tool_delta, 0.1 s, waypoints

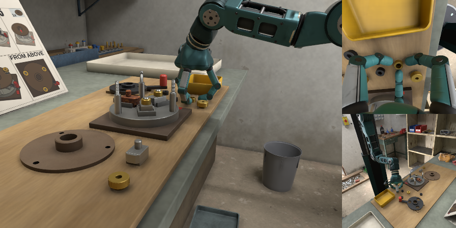R 62 226 734, 0 100 0, 53 0 -84, 30, tips 0 -24 136, 20 12 136, -20 12 137. Base. Camera 237, 1 34 94, 100 -2 0

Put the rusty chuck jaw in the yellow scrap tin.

R499500491500500500501t500499500i500500500m500500500 B500500500
